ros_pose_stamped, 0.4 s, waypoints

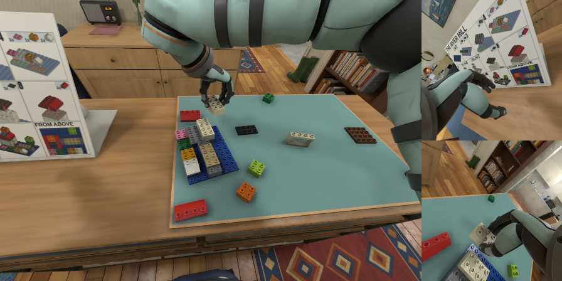R 581 -82 102, 1 1 -100, 30 -95 0, 27, tips 13 18 104, 18 58 105, 3 58 106. L 437 321 151, 0 0 -100, -77 -64 0, 44, tips 12 -11 104, 18 -67 105, 3 -67 105. Base. Head -9 32. Camera 250 -12 348, 63 -13 -77, -14 -99 5
right_pose: {position: {x: 0.5812, y: -0.0822, z: 0.1016}, orientation: {x: -0.989, y: -0.151, z: -0.004, w: 0.002}}
right_gripper: {position: 0.0267}
right_thumb: {thumb_x: 0.0131, thumb_y: 0.0184, thumb_z: 0.1042}
right_index: {index_x: 0.0180, index_y: 0.0576, index_z: 0.1054}
right_middle: {middle_x: 0.0031, middle_y: 0.0576, middle_z: 0.1055}
left_pose: {position: {x: 0.4372, y: 0.3215, z: 0.1512}, orientation: {x: 0.905, y: -0.425, z: 0.000, w: 0.001}}
left_gripper: {position: 0.0441}
left_thumb: {thumb_x: 0.0121, thumb_y: -0.0105, thumb_z: 0.1045}
left_index: {index_x: 0.0181, index_y: -0.0675, index_z: 0.1054}
left_middle: {middle_x: 0.0031, middle_y: -0.0671, middle_z: 0.1051}
base: {forward: 0.0000, left: 0.0000, turn_left: 0.000}
head: {pan: -0.149, tilt: 0.551}

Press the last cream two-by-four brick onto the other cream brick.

right_pose: {position: {x: 0.5451, y: -0.0560, z: 0.0909}, orientation: {x: -0.994, y: -0.108, z: 0.001, w: 0.002}}
right_gripper: {position: 0.0118}
right_thumb: {thumb_x: 0.0140, thumb_y: 0.0332, thumb_z: 0.1006}
right_index: {index_x: 0.0176, index_y: 0.0488, index_z: 0.1033}
right_middle: {middle_x: 0.0036, middle_y: 0.0511, middle_z: 0.1036}
left_pose: {position: {x: 0.4369, y: 0.3213, z: 0.1513}, orientation: {x: 0.905, y: -0.425, z: 0.001, w: 0.001}}
left_gripper: {position: 0.0442}
left_thumb: {thumb_x: 0.0121, thumb_y: -0.0106, thumb_z: 0.1045}
left_index: {index_x: 0.0181, index_y: -0.0676, index_z: 0.1054}
left_middle: {middle_x: 0.0031, middle_y: -0.0672, middle_z: 0.1050}
